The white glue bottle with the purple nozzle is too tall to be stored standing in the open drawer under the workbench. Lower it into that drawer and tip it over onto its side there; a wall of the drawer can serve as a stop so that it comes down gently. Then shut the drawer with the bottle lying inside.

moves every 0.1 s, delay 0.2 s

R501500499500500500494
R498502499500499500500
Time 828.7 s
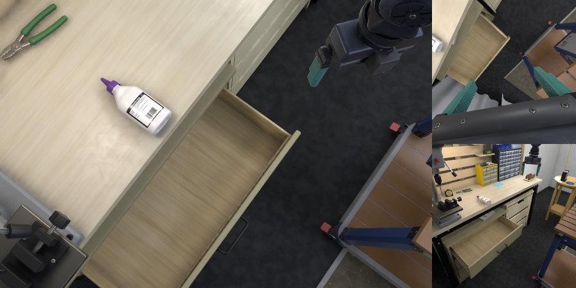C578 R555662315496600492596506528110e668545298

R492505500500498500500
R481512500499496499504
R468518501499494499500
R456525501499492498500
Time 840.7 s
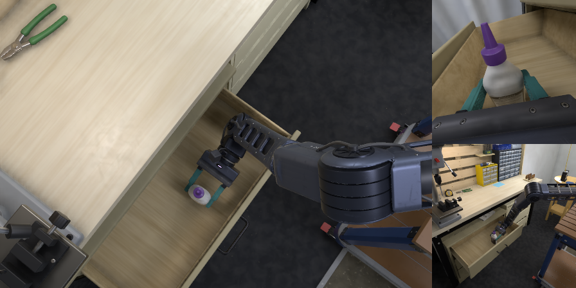C578 R488805274443530423420500560064e562677271

R494501491513500491500e506488473
R493502489516500488500
R492502487518500487500
R492503487519500486500
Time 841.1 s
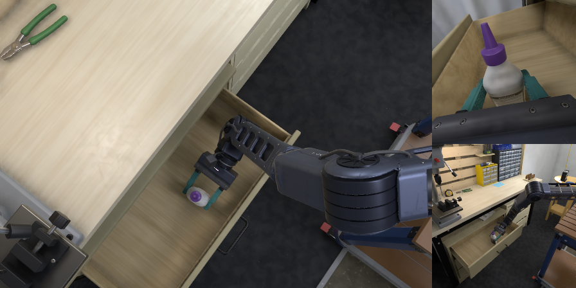C578 R487805272445538426420500559065e563673265

R491504487519500486500e512493463
R491506488520500486500
R492507488520500486500
R492508488520500487500
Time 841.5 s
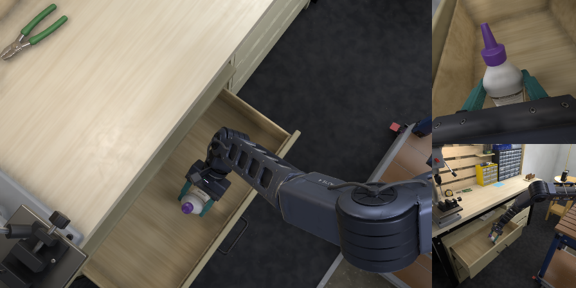C578 R484806268455565438419501559065e567667251

R493508488519501487500
R492509489519501486500e512520471
R493510489519500486500e512528472
R493511490519500486500e512536474
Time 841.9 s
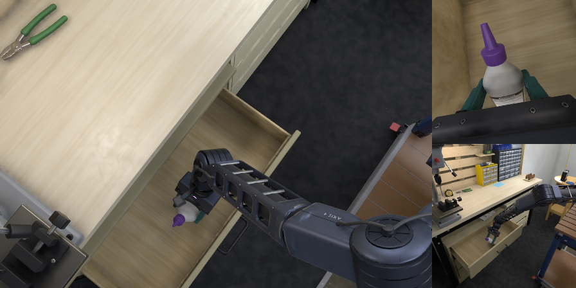C578 R481809264468584457419500559064e571668239

R494511490519500487500
R495512491519500486500
R496513492519500486500
R496514494519500486500
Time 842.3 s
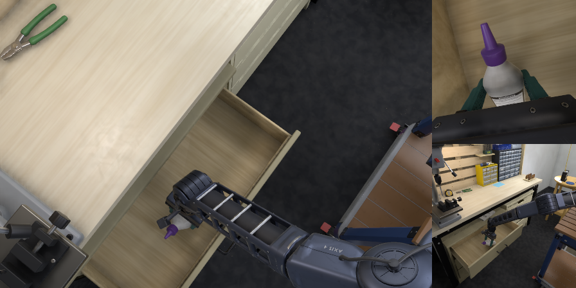C578 R478813260484596478420500560064e576677228

R497514494519500487500
R497512496517500488500
R498511497514500490500
R499509498512500491500
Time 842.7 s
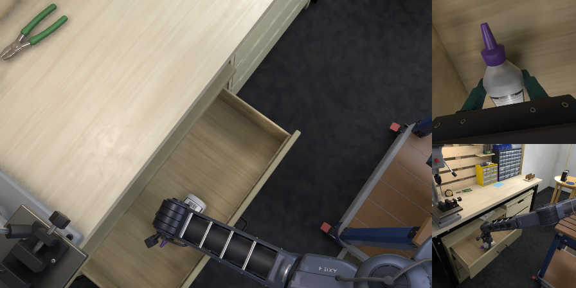C578 R476817258502600501420501560064e579694224

R500509498510500492500
R500508498508500494500
R500507499506500496500
R500505500504500498500
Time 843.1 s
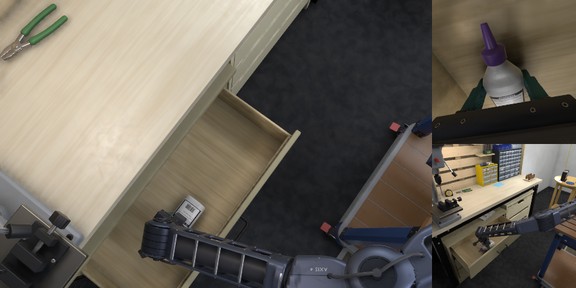C578 R476821257514597518420500560064e579706229

hold
hold
hold
R501501499499500501524
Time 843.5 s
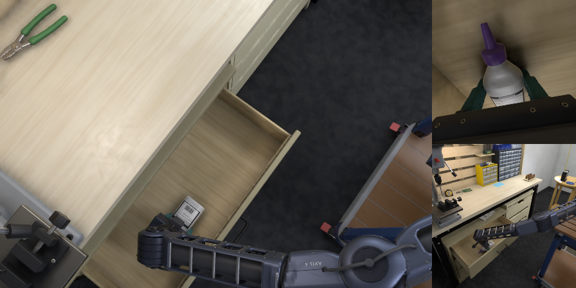C578 R475823257518595524420500560065e579712233

hold
hold
R501501500499500500500
hold
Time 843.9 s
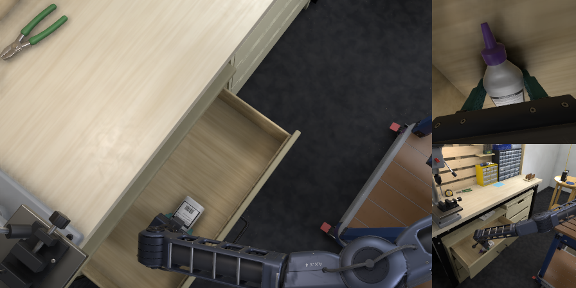C578 R475823257518595524420500560065e579712233

hold
R500500499
hold
hold
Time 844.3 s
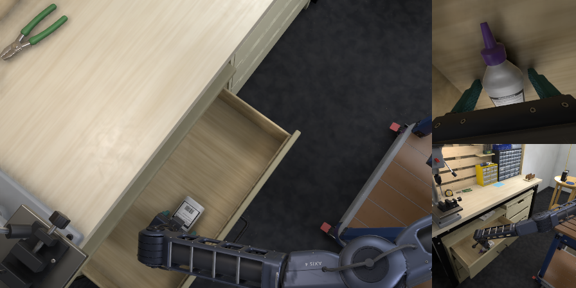C578 R475823257518596524420500560089e579712233

R501500500
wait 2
R501494500499500501500
R501485499498501502500
R501469499495503504500
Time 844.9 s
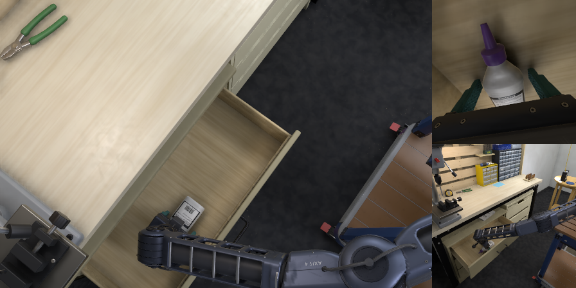C578 R475823256518596523420500560089e579712233

R501456499492504507500
R502445501488506510500
R505443500486507513460
R508444501485508515460
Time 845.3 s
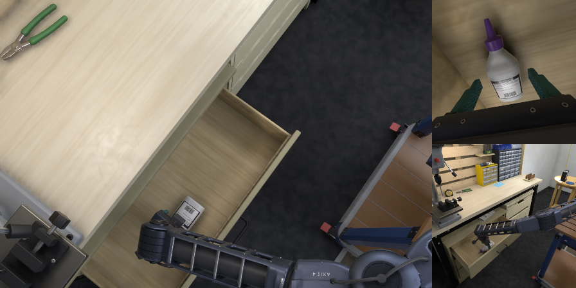C578 R475812256512598516422500562089e580702226

R511447499485509515460
R516452497486510515500
R521459495487512515460e515440487
R526467491489514515460
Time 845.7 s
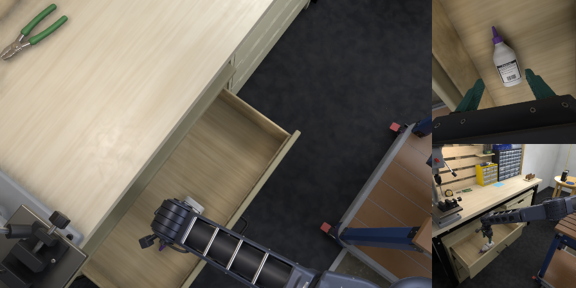C578 R478794256497600499428499569079e583675217

R530474490491515515460
R535481487492516515460
R539485486493517514460e527463480
R542490484493518514470e530473476
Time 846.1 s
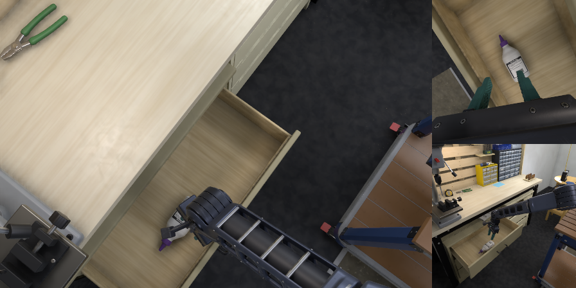C578 R487780254475596486442497582041e591653210

R543493483494518513500e534483471
R544495483495518513500e537492466
R543496484495519513500e541502462
R540499486495519513500e543513459
